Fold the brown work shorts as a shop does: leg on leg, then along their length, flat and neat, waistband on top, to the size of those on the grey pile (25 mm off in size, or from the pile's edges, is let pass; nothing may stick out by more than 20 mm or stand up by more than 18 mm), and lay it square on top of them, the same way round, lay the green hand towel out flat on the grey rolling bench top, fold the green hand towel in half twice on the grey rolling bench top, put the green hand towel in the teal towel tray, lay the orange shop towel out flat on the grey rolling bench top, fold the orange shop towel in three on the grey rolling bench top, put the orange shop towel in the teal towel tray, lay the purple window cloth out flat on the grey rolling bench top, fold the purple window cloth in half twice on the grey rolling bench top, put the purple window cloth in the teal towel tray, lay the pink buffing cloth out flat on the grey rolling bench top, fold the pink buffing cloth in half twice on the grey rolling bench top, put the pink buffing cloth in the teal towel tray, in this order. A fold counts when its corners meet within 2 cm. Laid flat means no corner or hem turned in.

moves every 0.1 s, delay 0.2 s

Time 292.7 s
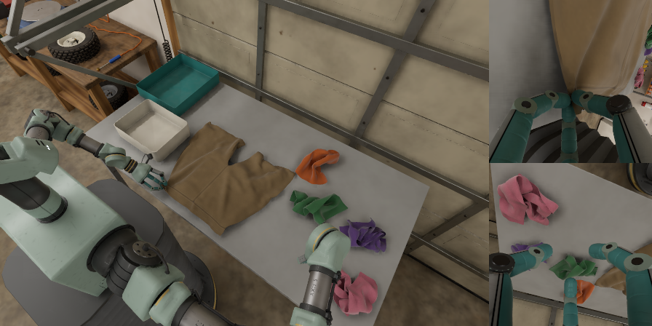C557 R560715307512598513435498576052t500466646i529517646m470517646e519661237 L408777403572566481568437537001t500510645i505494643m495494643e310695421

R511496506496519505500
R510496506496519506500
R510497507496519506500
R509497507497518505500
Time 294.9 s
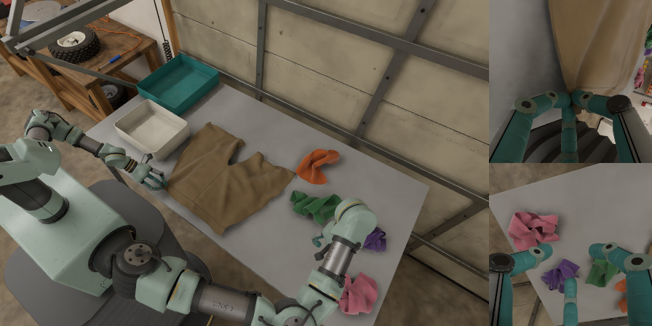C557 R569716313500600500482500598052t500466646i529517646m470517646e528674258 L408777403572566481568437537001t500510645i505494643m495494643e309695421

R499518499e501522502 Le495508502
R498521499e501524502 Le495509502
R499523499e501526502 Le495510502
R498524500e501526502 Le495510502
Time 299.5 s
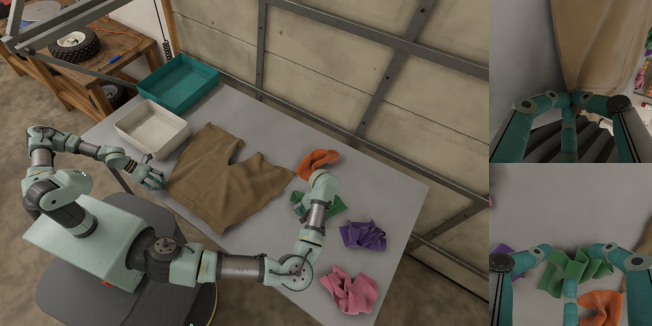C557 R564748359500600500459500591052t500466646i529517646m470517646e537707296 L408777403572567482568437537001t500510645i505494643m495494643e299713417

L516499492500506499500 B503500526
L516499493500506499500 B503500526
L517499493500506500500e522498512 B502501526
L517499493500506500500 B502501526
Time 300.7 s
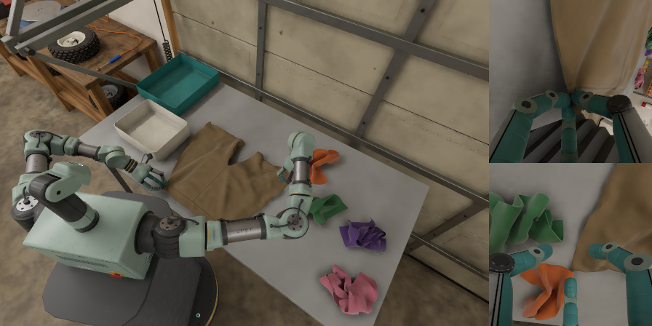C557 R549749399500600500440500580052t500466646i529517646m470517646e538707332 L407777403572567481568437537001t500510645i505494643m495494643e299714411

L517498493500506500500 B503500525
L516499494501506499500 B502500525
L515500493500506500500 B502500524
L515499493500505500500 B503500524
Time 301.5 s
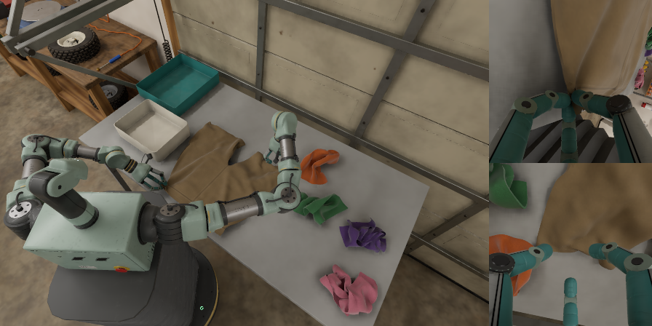C557 R537748421500600500430500571052t500466646i529517646m470517646e534707351 L408777403572567481568437537001t500510645i505494643m495494643e299715407

L513498493500504500500 B502500520
L512498494500504500500 B502500519
L512499495501504500500 B502500518
L511499495501504500500 B502500517
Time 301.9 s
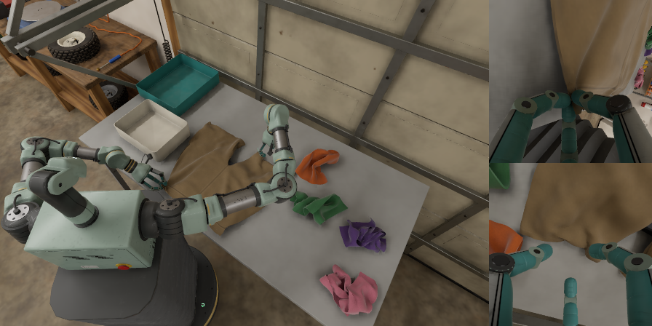C557 R529748431500600500425500566052t500466646i529517646m470517646e531707362 L408777403572567481568437538001t500510645i505494643m495494643e299716404

L510499495500504500500 B501500517
L510498495500503500500 B501500516
L509498495500503500500 B501500515
L509498495500503499500 B502500513
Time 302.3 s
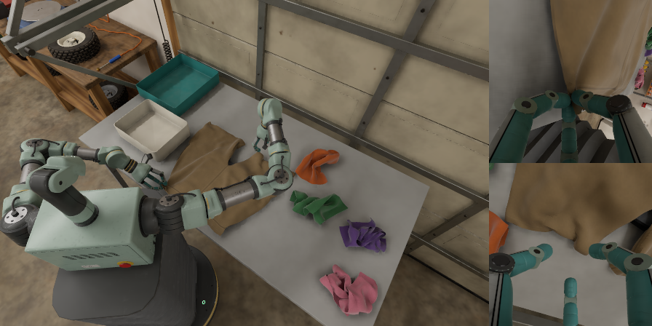C557 R524749438500600500422500562052t500466646i529517646m470517646e529707370 L408777403572567481568437537001t500510645i505494643m495494643e299716402

L507499496500503500500 B502500512
L507499497500503500500 B501500511
L506499497 B501500510
L505498496500502500500 B501500508
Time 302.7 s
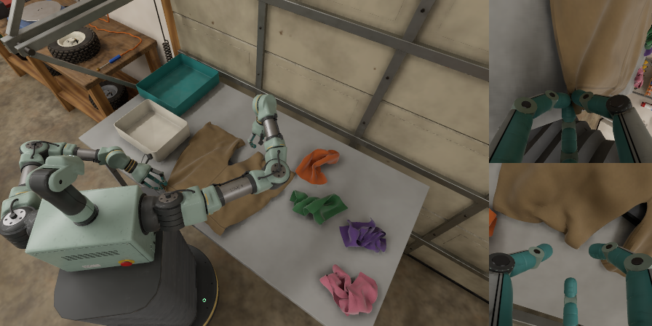C557 R519749443500600500420500560052t500466646i529517646m470517646e527707375 L408777403572567481568437537001t500510645i505494643m495494643e299717400

L504499496 B501500507
L503499498500501500500 B500500506
L503499498 B500500505
L502498498501501500500
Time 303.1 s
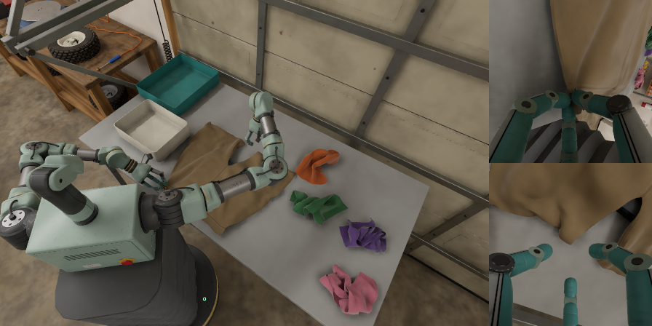C557 R516748446500600500418500558052t500466646i529517646m470517646e526707378 L408777403572567481568437537001t500510645i505494643m495494643e299717400

B500500502
hold
hold
hold
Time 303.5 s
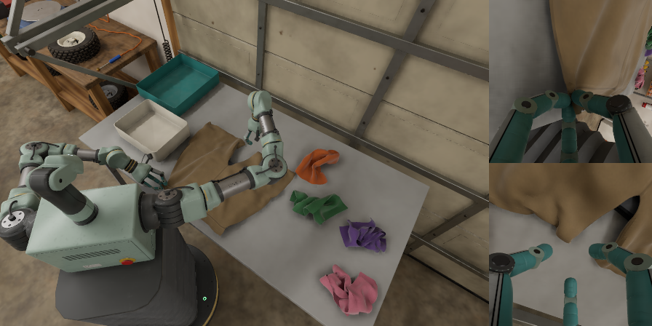C557 R516748447500600500418500557052t500466646i529517646m470517646e525707379 L408777403572567482568437537001t500510645i505494643m495494643e299717399

R500505499500501500500t500494500i505502500m496502500
R500514500500502500500t500490500i508505500m492504500e499503501
R500524501500504500500
R500530501500506500500i505503500m495503500
R500537501501508500500
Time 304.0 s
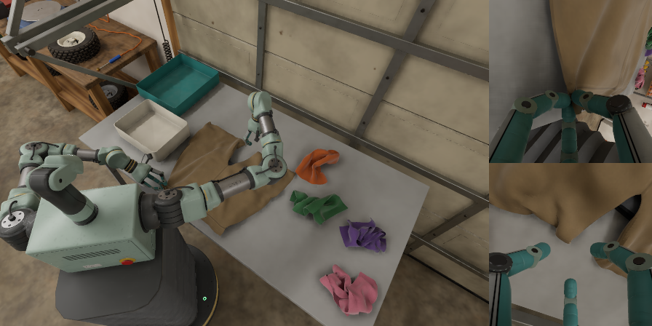C557 R516752447500600500419500559064t500459647i534520647m466520646e525708379 L408777403572567482568437537001t500510645i505494643m495494643e299717399

R499541500501510500500
R500539500501509500500
R500533500500507499500
R501525500
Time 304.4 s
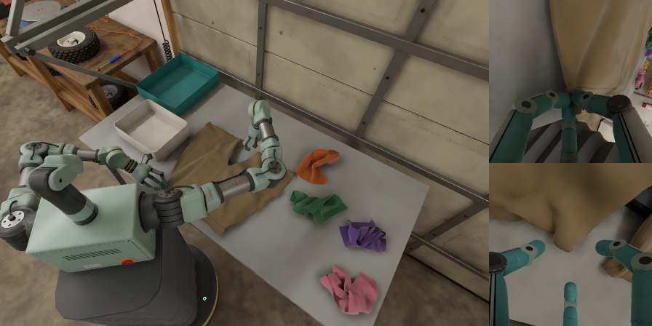C557 R516766448500600500426500567071t500457646i538522647m463522646e525714378 L408777403572567482568437537001t500510645i505494643m495494643e299717399

R499520500500502500500
R499515499
R498510498
R499505498
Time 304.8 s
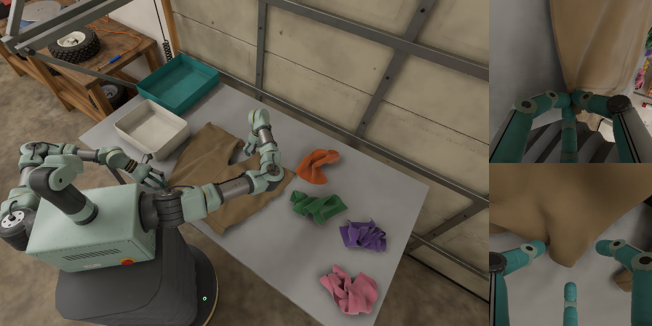C557 R516776448500600500429500570071t500457646i538522647m462522646e524718378 L408777403572567482568437537001t500510645i505494643m495494643e299717399

hold
hold
hold
hold
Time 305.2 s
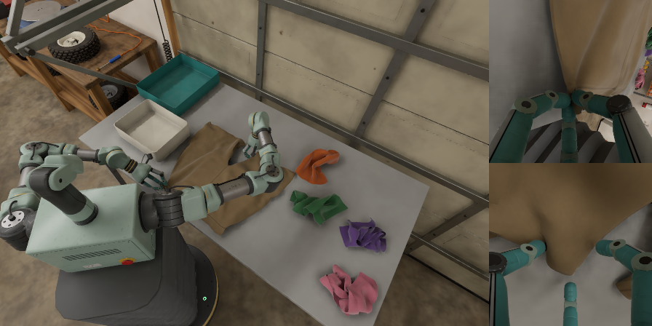C557 R516778448500600500429500570071t500457646i538522647m462522646e524719378 L408777403572567482568437537001t500510645i505494643m495494643e299717399

hold
hold
R498497498
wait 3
R500499499
R500500499
R499501499
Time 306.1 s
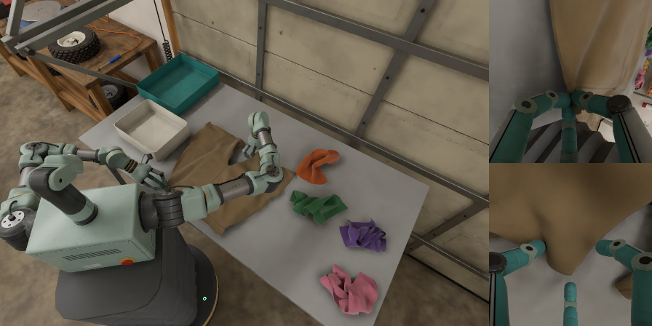C557 R516778448500600500429500570071t500457646i538522647m462522646e524719378 L408777403572567482568437537001t500510645i505494643m495494643e299717399

R499502499
R500502499
R500502499
R500502499
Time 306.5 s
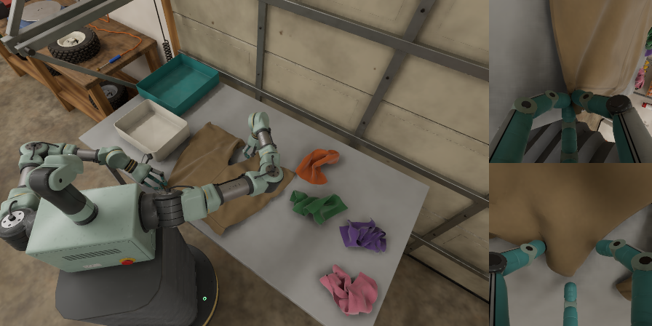C557 R516779448500600500429500570071t500456646i538522647m462522646e523719378 L408777403572567482568437537001t500510645i505494643m495494643e299717399

R500503499
R500503499
R500503498
R500502498
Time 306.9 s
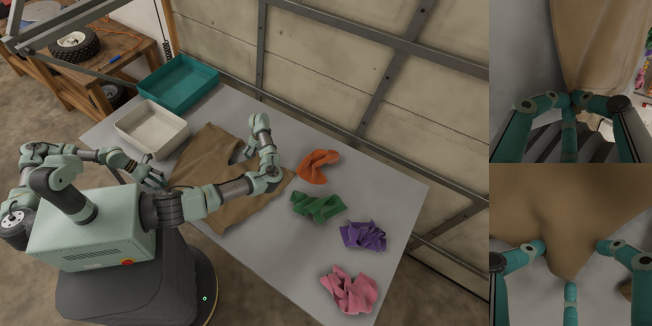C557 R516781448500600500429500570071t500456646i538522647m462522646e523720378 L408777403572567482568437537001t500510645i505494643m495494643e299717399

R500502499
R500502499
R500503499500500499500
hold
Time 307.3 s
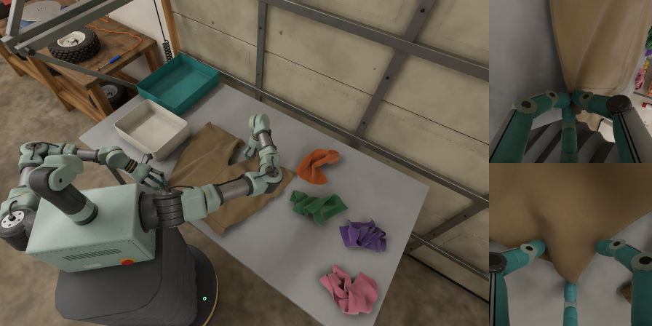C557 R517782449500600500429500570071t500456646i538522647m462522646e523720378 L408777403572567482568437537001t500510645i505494643m495494643e299717399

R499498499500500500500
hold
hold
hold
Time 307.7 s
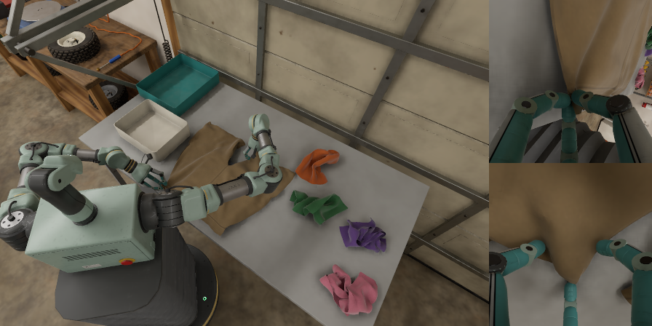C557 R517782449500600500429500570071t500456646i538522646m462522646e523720378 L408777403572567482568437537001t500510645i505494643m495494643e299717399

R499499498
Ri499500500
hold
Rt500502500i498499500m502499500
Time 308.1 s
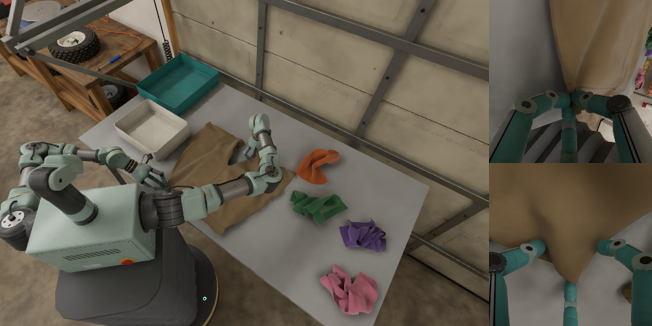C557 R517782449500600500429500570071t500456646i538522646m462522646e523720378 L408777403572567482568437537001t500510645i505494643m495494643e299717399

Rt500505500i496497500m504498500
hold
R499499499501500499500t500505500i496497500m504498500
Rt500505500i496498500m504498500
Rt500505500i496498500m504497500
Rt500505500i495498500m504497500
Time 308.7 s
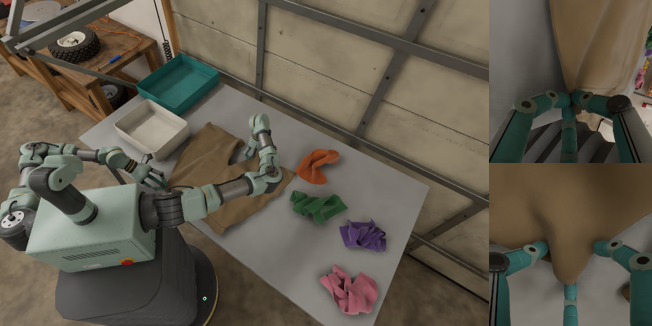C557 R517782448500600500429500570062t500461646i535519647m466519647e523720378 L408777403572567482568437537001t500510645i505494643m495494643e299717399

Rt500505500m504497500
Rt500505500i495498500m504498500
R499499499500500500500t500505500i495498500m504498500
Rt500505500i495498500m504498500
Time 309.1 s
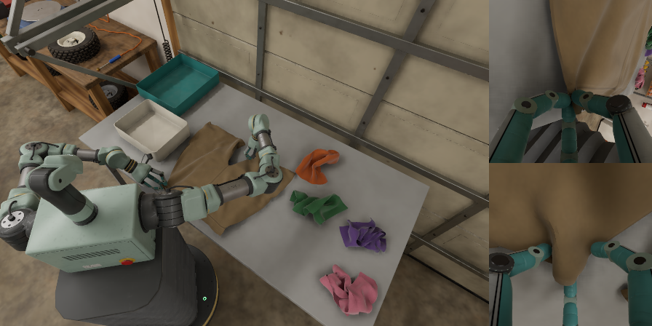C557 R517782448501600500429500570054t500466646i532518647m471517647e523720378 L408777403572567482568437537001t500510645i505494643m495494643e299717399

Rt500505500i495498500m504498500
Rt500505500i495497500m504498500
Rt500505500i495497500m504498500
Rt500505500i494497499m504498500
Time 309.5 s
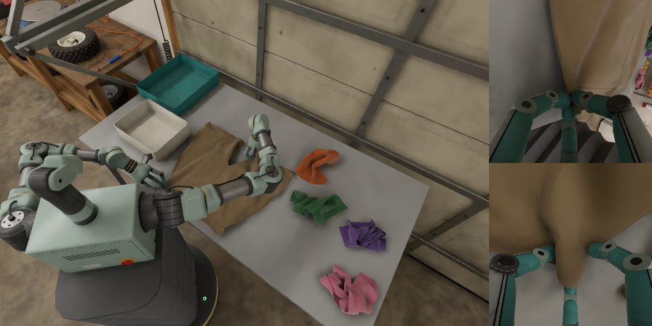C557 R516782448500600500429500570044t500472647i529517647m475514646e523720378 L408777403572567482568437537001t500510645i505494643m495494643e299717399

Rt500505500i494497499m504498500
Rt500505500i494497499m504498500
Rt500505500i495498500m504498500
Rt500505500i495498500m504497500
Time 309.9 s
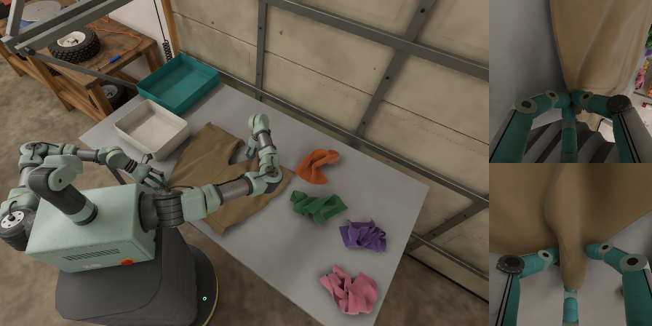C557 R517782448500600500429500570033t500478647i525514647m480512647e523720378 L408777403572567482568437537001t500510645i505494643m495494643e299717399

Rt500505500i495498500m504497500
Rt500505500i495497500m504497500
Rt500505500i494497500m505498500
Rt500505500i494497499m505497500
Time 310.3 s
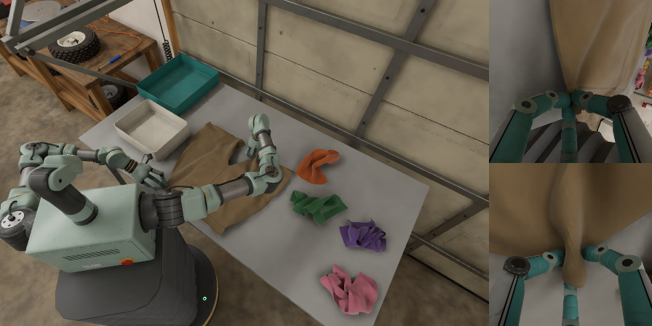C557 R516782448500600500429500570023t500484647i521512647m484509647e523720378 L408777403572567482568437537001t500510645i505494643m495494643e299717399

Rt500506500i493497499m505497500
Rt500506500i498499499m505497500
R500500499t500506499m506497499
Rt500507499m506497499
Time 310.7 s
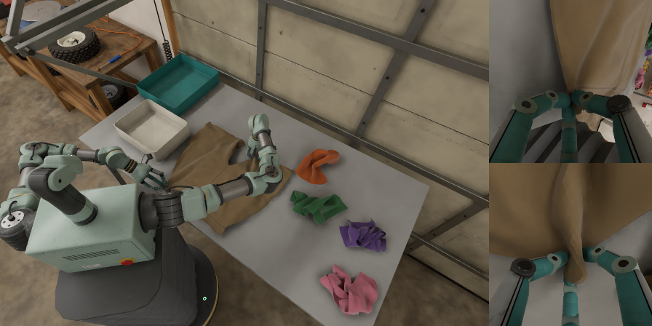C557 R516782448500600500429500570014t500489647i519510648m489506647e523720378 L408777403572567482568437537001t500510645i505494643m495494643e299717399

Rt500507499m506497499
Rt500503499i497499499m503498499
Rt500506497i491495497m508494496
Rt500510494i487493494m513491492
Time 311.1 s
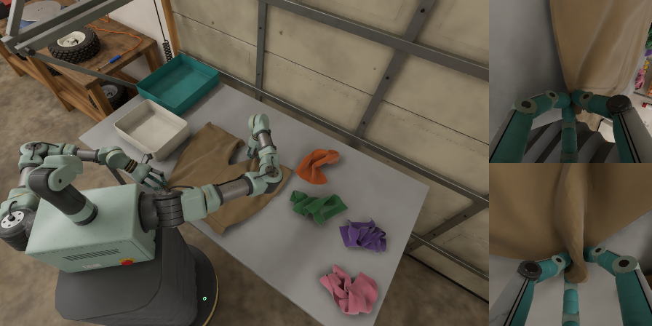C557 R517781448501600500429500571011t500493648i520511648m491506649e523720378 L408777403572567482568437537001t500510645i505494643m495494643e300717399

Rt500511494i486492494m514491492
hold
Ri491495496m513491492
hold
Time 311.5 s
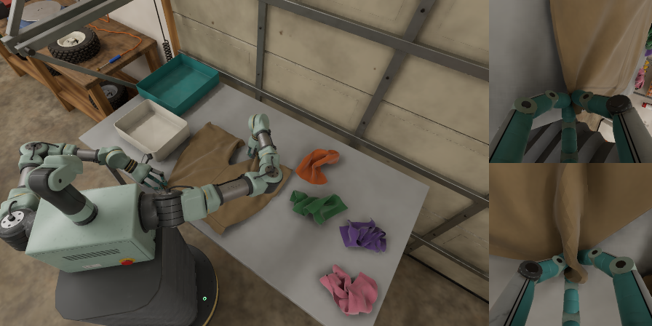C557 R517782448500600500429500571007t500493647i514508646m492506648e523720378 L408777403572567482568437537001t500510645i505494643m495494643e300717399

hold
R497500502
R494500505t500503497i496498497m506495495
R492500508t500485500i508504500m490504499
R493500509t500473500i517510501m477512499
R493499509t500473500i519512502m474514500
R492498508t500473499i514509501m481511500
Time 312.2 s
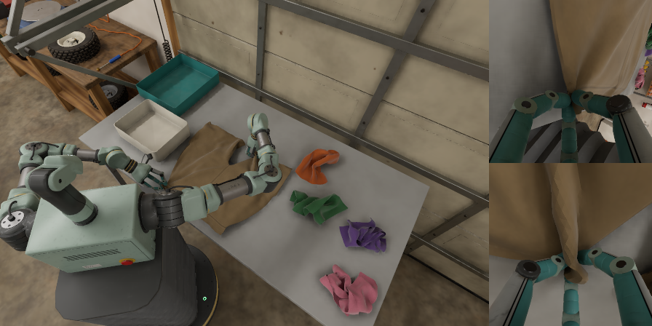C557 R515782450500600500429500570015t500487647i518510645m489507646e521721381 L408777403572567482568437537001t500510645i505494643m495494643e299717399

R492498507t500480498
R494499506t500486499i504503500
R495499504t500499500i503502500
Ri496498499m504498499
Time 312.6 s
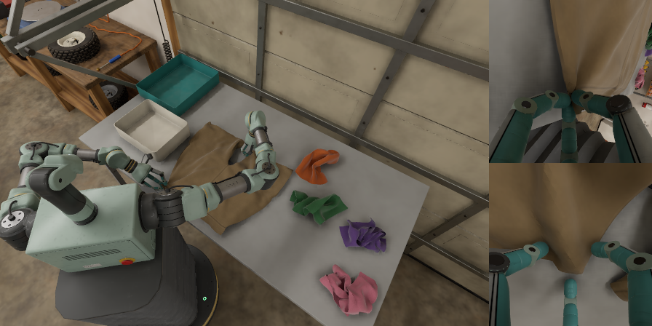C557 R512782454500600500429500571065t500455645i534519647m467519647e519722384 L408777403572567482568437537001t500510645i505494643m495494643e299717399

Rt500509500i491495498m509495498
Rt500509499i488494497m511494497
R500498499t500508499i490495498m509495498
Rt500506500
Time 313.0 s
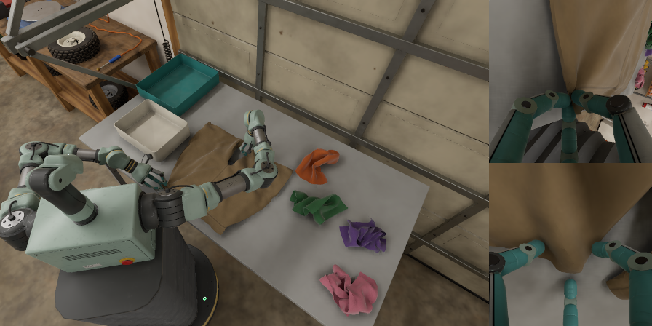C557 R512782455500600500429500570056t500459646i530517645m471517645e519722384 L408777403572567482568437537001t500510645i505494643m495494643e299717399

Ri498499501m502499501
hold
hold
Ri500500501m500500501
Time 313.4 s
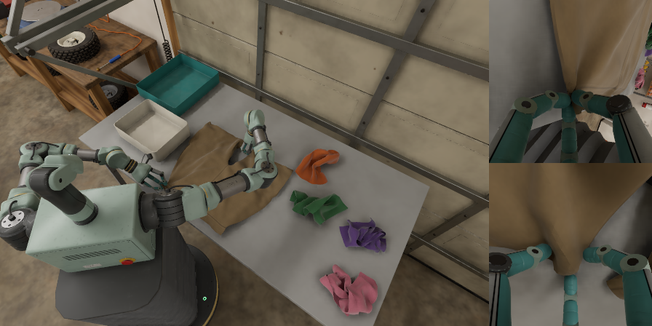C557 R512782455500600500429500570042t500466645i523513645m478513645e519722384 L408777403572567482568437537001t500510645i505494643m495494643e299717399

R499498498t500501500i499499500m501499500
R499497497t500505499i494497498m505497498
R499496495t500507499i492496497m507496497
R499496494i493496498m507496498
R498496494t500504500i495497499m505497499
Rt500504500i496497500m504498500
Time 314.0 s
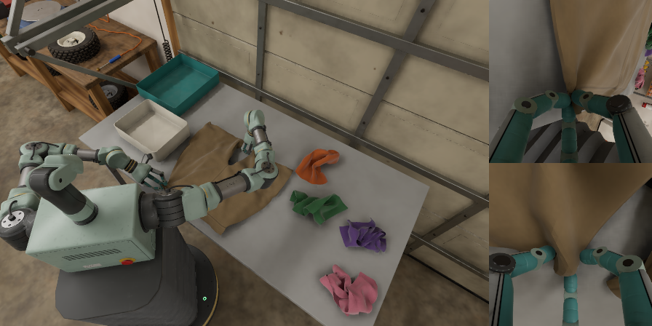C557 R512781454501600500429500570028t500472645i516510643m483510643e520722383 L408777403572567482568437537001t500510645i505494643m495494643e299717399

Rt500504500m503498500
Rt500504499i497498499m504498499
Rt500504499i496498499m504498499
Rm504498499
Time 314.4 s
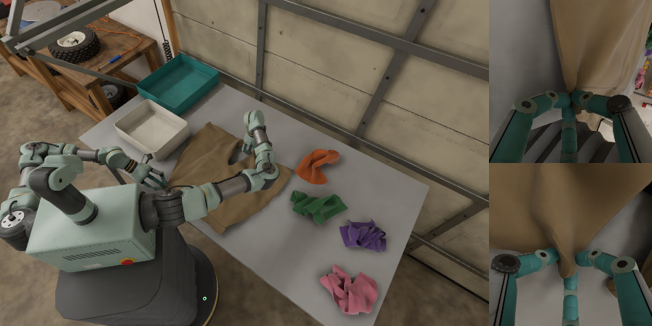C557 R512781453501600500429500570020t500476645i513507643m487508643e520722383 L408777403572567482568437537001t500510645i505494643m495494643e299717399

Rt500503500
Ri497498500m503498500
Rt500502500i497498499
Rt500503499i496498499m503499499
Ri496498499m503499499
Rt500503500m503499499
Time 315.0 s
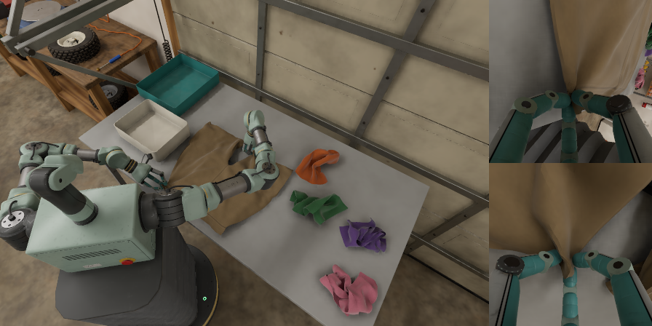C557 R511781453501600500429500570010t500482644i509505643m491504643e520722383 L408777403572567482568437537001t500510645i505494643m495494643e299717399

Rm504499499
Rt500502500
Rt500503499i495498498m505498498
hold
hold
Ri495498498
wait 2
R500494498
R500489497
R501482495
R501479493t500502500
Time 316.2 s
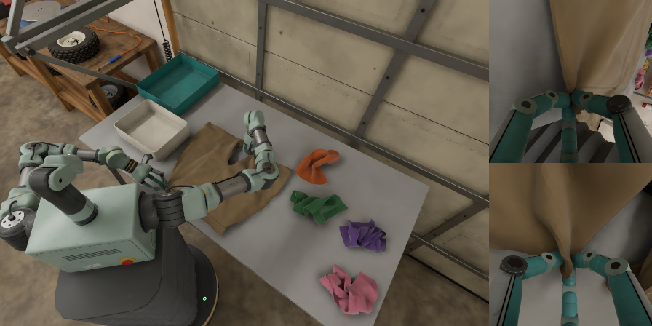C557 R511781453500600500429500570008t500483644i509504644m491503643e520722383 L408777403572567482568437537001t500510645i505494643m495494643e299717399

R501475492
R501473492
R502472493t500502499i494498497m506499498
R502472493t500503499
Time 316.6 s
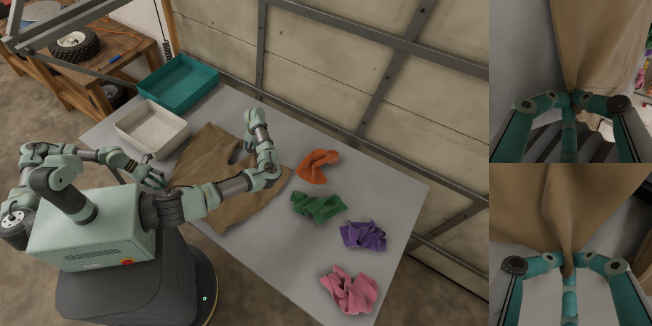C557 R512773451501600500429500570007t500484644i509504644m491503643e523717381 L408777403572567482568437537001t500510645i505494643m495494643e299717399

R502474493
R501475493
R500480494i493497497m506498498
R499484495
